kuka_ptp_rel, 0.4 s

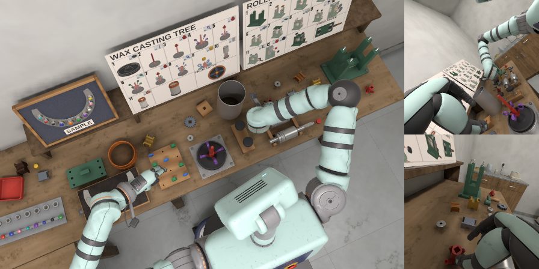R joints 125 61 -124 125 -144 112 -16, 496 -290 57, 51 -13 -85, -23 -97 1, 18, tips 13 18 105, 13 61 106, 6 37 62. L joints -1 91 41 132 155 -55 -14, 363 202 252, 13 -48 -87, -34 80 -50, 18, tips 13 -18 105, 12 -60 105, 6 -37 62. Torso joints 156. Base. Camera 139 158 1337, 26 -11 -96, -40 -92 0

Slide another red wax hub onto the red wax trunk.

R: PTP_REL {A1 -0.23, A2 0.38, A3 -0.19, A4 0.49, A5 -0.93, A6 -0.82, A7 0.22}
L: PTP_REL {A1 0.02, A2 0.05, A3 0.01, A4 0.04, A5 -0.04, A6 0.07, A7 0.05}
L: GRIP(17.9)
